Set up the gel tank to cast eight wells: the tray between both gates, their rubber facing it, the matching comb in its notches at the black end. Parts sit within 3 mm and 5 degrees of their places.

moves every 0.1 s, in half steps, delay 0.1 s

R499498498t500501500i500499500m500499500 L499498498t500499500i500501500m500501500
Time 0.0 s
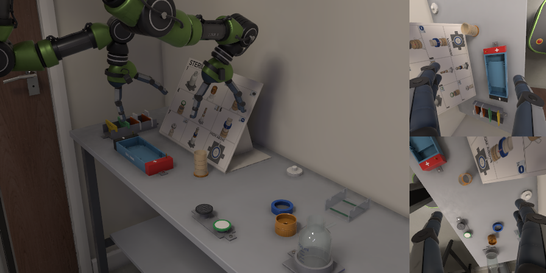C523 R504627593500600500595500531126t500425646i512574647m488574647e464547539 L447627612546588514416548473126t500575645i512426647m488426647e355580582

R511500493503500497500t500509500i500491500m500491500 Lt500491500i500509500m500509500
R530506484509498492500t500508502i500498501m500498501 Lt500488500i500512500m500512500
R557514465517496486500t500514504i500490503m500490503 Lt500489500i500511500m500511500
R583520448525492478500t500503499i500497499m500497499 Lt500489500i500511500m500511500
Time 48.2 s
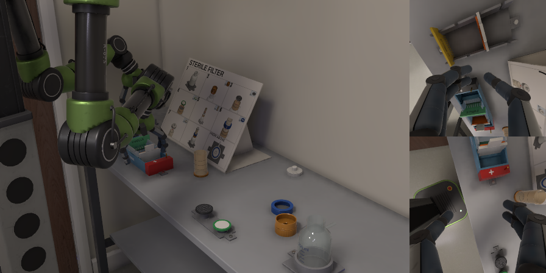C523 R450653580504595532589482542089t500446645i512553647m488553647e435604488 L430657685494600497597507523021t500519645i512481647m488482647e375606606

L485506592502436501500
L489528570502456501500
L492548546502474501500
L496556522
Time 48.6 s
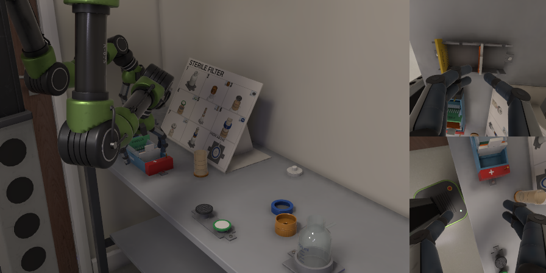C523 R450653580504595532589482542089t500446645i512553647m488553647e435604488 L428660699495600495584507554021t500519645i512481647m488482647e378604614

L498550508
L500532500
hold
L501506498
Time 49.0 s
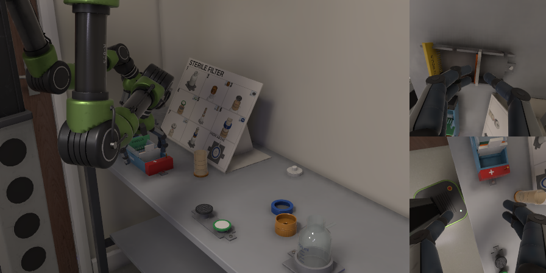C523 R450653580504595532589482542089t500446645i512553647m488553647e435604488 L428666700494600496583507555021t500519645i512481647m488482647e378604615

hold
hold
hold
L496500499502500499500t500496500i500505500m500504500
L496502499t500495500i500506500m500505500
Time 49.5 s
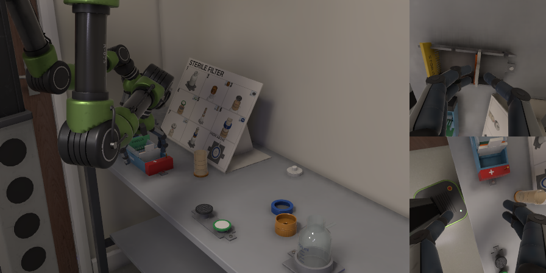C523 R450653580504595532589482542089t500446645i512553647m488553647e435604488 L428667700494600496583507555021t500519645i512481647m488482647e378604615

L496502499m500505500
Lt500495500i500506500m500505500
Lt500495500i500506500m500505500
L499500498t500495500i500506500m500505500
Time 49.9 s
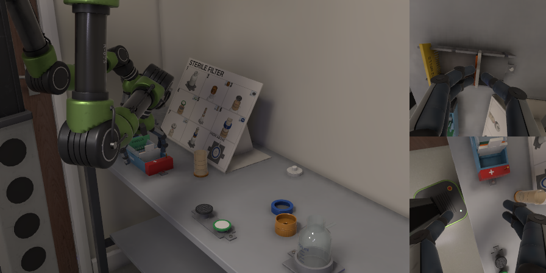C523 R450653580504595532589482542089t500446645i512553647m488553647e435604488 L427667700495600497583506555007t500513645i512489647m488488647e378604615

Lt500495500i500506499m500505500
L499496498t500501500i500501499m500505500
L499482498t500499500i500503499m500501500
L499464498t500494497i500506498m500504498
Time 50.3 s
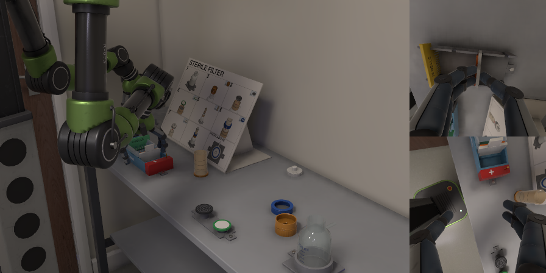C523 R450653580504595532589482542089t500446645i512553647m488553647e435604488 L427667700495600497583506555004t500512646i512491647m488491647e378604615

L499438496t500488494i500509496m500506496
L499424489500502500500t500485493i500511495m500509495
L502426473500514500500t500487494
L504440459500532500500
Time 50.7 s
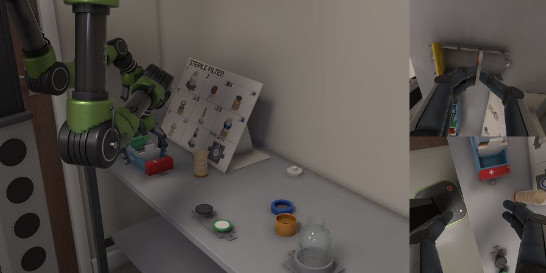C523 R450653580504595532589482542089t500446645i512553647m488553647e435604488 L427659700495600497583505555001t500510645i512492647m488491646e378605614

L504460451499558502500
L504476453499582502500
L503488457500598500500
L502494459500608500500
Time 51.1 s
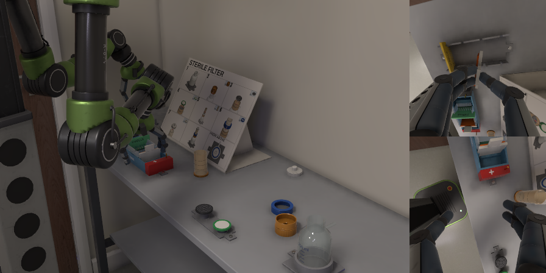C523 R450653580504595532589482542089t500446645i512553647m488553647e435604488 L428653693493600499596507527001t500510645i512492647m488491646e377605612

L501496461502612499500
L501498461505612497500
L501498461514612496500
L501498461523610492500
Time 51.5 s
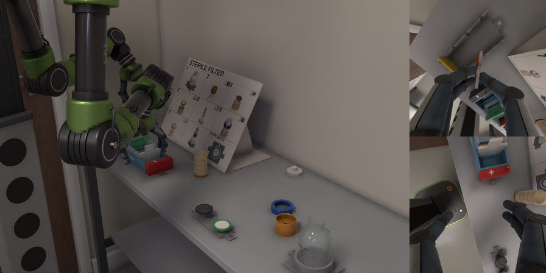C523 R450653580504595532589482542089t500446645i512553647m488553647e435604488 L428652687495600505595506470001t500510645i512492647m488491646e377605612

L502498459532606491500
L501500461541604489500
L501500461546602493500
L501500461547602495500
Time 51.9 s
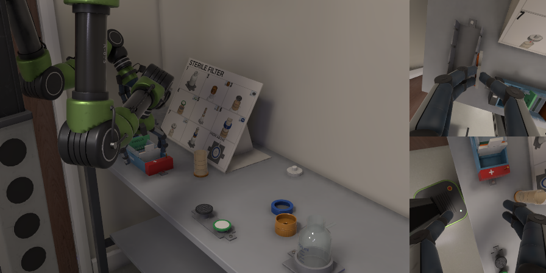C523 R450653580504595532589482542089t500446645i512553647m488553647e435604488 L429652681509596525559515421001t500510645i512492647m488491646e374607605

L501500461547602504500
L501498461545602509500
L501498461543602517500
L502498459541602525500
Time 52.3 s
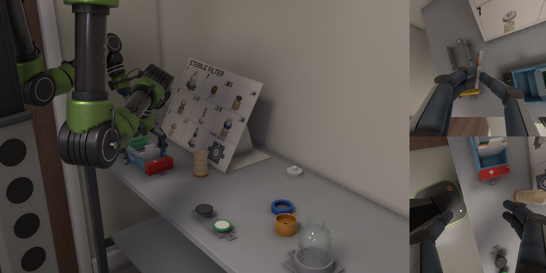C523 R450653580504595532589482542089t500446645i512553647m488553647e435604488 L429652676524589539510538408001t500510645i512492647m488491646e370608597

L502500459537602530500
L500500458536602534500
L501500461533602537500
L500500458532602539500
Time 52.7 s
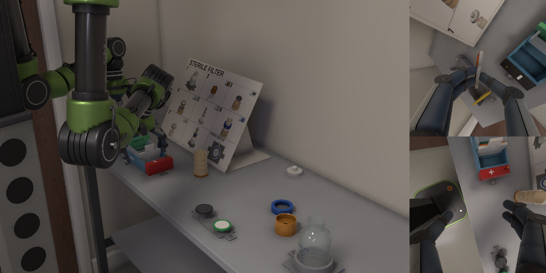C523 R450653580504595532589482542089t500446645i512553647m488553647e435604488 L430652670532585541456552427001t500510645i512492647m488491646e367608592

L501498461530602540500
L501498461528602540500
L501498463525602543500
L501496463520602544500
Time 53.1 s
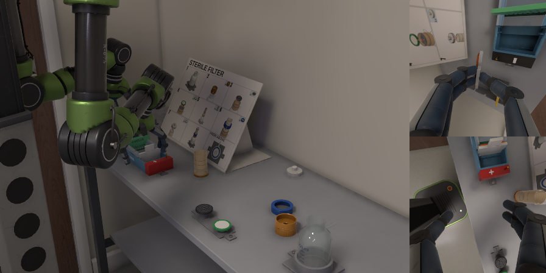C523 R450653580504595532589482542089t500446645i512553647m488553647e435604488 L430652664535586536416546471001t500510645i512492647m488491646e364608590

L502496465516602544500
L502496465509602547500
L504498466503602547500
L504498468496602549500
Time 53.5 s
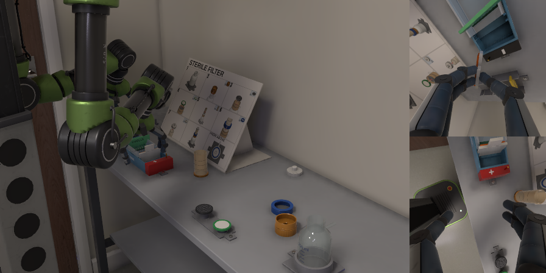C523 R450653580504595532589482542089t500446645i512553647m488553647e435604488 L431652659530592523406524524001t500510645i512492647m488491646e363608589

L505498468487602548500
L505498470482598547500
L507498464479590542500
L504502459479576533500
